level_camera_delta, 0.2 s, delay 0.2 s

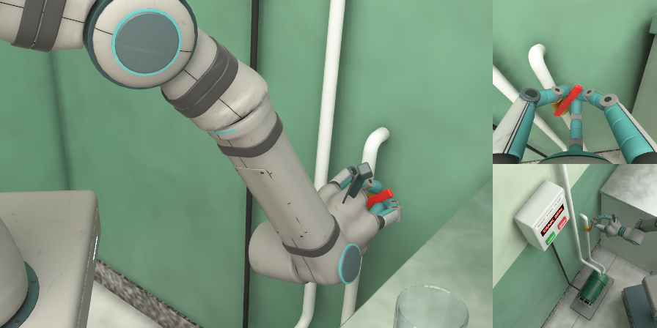R 244 665 965, 63 20 75, 46 68 -57, 13, tips 0 -23 178, 7 10 179, -11 10 177. Camera 1431, 1 53 85, 100 -2 0

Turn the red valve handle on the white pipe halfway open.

R499501499500500501558t500472501i539516498m465516501
